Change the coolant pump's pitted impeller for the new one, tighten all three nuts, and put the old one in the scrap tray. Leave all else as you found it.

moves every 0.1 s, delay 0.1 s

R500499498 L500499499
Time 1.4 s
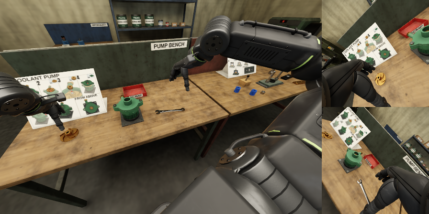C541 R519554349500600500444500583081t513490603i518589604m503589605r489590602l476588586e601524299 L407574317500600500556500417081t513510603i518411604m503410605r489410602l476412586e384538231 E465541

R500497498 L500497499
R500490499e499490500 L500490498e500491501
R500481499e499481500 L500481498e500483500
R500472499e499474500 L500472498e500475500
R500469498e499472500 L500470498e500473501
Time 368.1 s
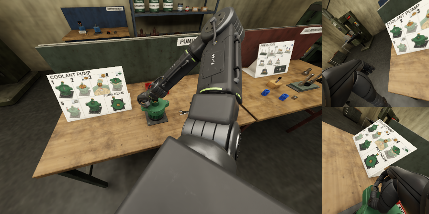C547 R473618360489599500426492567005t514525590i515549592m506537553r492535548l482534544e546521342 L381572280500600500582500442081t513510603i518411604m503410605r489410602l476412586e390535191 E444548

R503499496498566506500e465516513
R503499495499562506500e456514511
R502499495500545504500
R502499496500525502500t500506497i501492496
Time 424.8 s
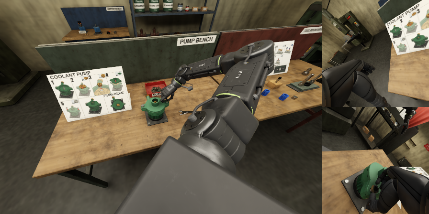C547 R509617369487599506419493442014t514521590i514558591m506537562r492534555l482533550e574537332 L381572280500600500582500442081t513510603i518411604m503410605r489410602l476412586e390535191 E444548

R500499498503455503500
Rt500503500i500497500
R500499498500493500500t500505500i500495500
R500499498500500500500
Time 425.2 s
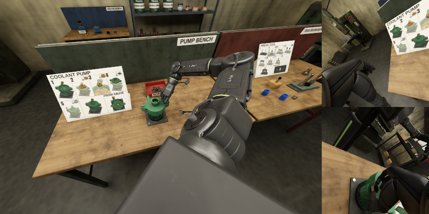C547 R509617368481598502455493411012t514522590i514557591m506537562r492534555l482533550e569546338 L381572280500600500582500442081t513510603i518411604m503410605r489410602l476412586e390535191 E444548

Ri500495500
R500499498500502500500t500497500i500495500
Ri500495500
Rt500499500i500499500
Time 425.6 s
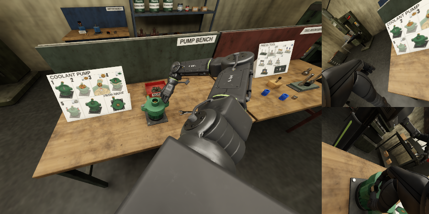C547 R509617368481598502454493412009t514522591i515551592m506537562r492534555l482533550e569546338 L381572280500600500582500442081t513510603i518411604m503410605r489410602l476412586e390535191 E444548

Rt501504499i501498499
Rt501507498i501496497m500500497r500500497l501500498
Ri501495497
Rt501506498i501494497
R501499499500512499500t501506498i501493497m500500497r500500498l500500498
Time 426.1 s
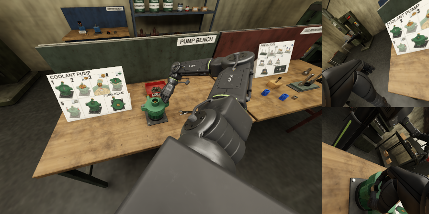C547 R509617368482598502454493412007t514524590i515550591m506537560r492534553l482533548e569546338 L381572280500600500582500442081t513510603i518411604m503410605r489410602l476412586e390535191 E444548

R501500499498532497500r500500498
R502500500497551496500m500500497r500500498l500500498
R502500500495562496500t500507497m500500497r500500498l500501498
R503500500494566497500t501508497i502492496r500500498
